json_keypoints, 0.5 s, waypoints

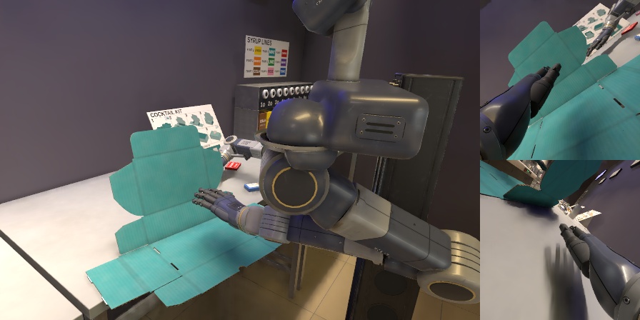R 499 -358 877, 9 43 -90, 17 88 44, 30, tips 55 104 75, 27 143 97, 4 154 102, -18 145 97, -40 122 85. L 294 -1 948, 50 -28 -82, -71 40 -58, 29, tips 57 -103 75, 26 -142 98, 4 -153 103, -17 -142 101, -40 -120 88. Base. Camera 10 665 1368, 32 -90 -31, -94 -35 4
{"right": {"points": [488.5, -410.0, 984.2, 494.4, -379.7, 865.6, 503.1, -336.0, 887.6], "thumb": [55.2, 103.7, 74.6], "index": [27.2, 143.2, 97.1], "middle": [4.1, 153.5, 102.0], "ring": [-17.8, 144.8, 96.9], "little": [-39.8, 122.3, 85.2]}, "left": {"points": [233.4, 33.1, 1045.6, 276.0, 8.7, 933.4, 311.0, -10.8, 961.7], "thumb": [56.5, -103.3, 74.7], "index": [26.3, -142.0, 98.4], "middle": [4.2, -152.8, 103.2], "ring": [-17.2, -141.9, 100.7], "little": [-40.5, -120.1, 88.1]}, "base": [0.0, 0.0, 0.000]}

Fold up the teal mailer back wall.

{"right": {"points": [488.0, -409.8, 985.1, 494.0, -379.1, 866.7, 502.5, -336.2, 888.4], "thumb": [55.3, 103.7, 74.6], "index": [27.8, 143.8, 96.3], "middle": [4.5, 153.3, 102.2], "ring": [-17.8, 145.2, 96.6]}, "left": {"points": [243.0, 32.8, 1001.8, 281.8, 5.7, 889.0, 314.0, -16.5, 915.3], "thumb": [57.0, -103.7, 74.7], "index": [26.2, -142.6, 97.2], "middle": [4.2, -149.2, 106.1], "ring": [-17.9, -146.4, 95.4], "little": [-40.2, -123.0, 84.8]}, "base": [0.1, 0.0, 0.001]}
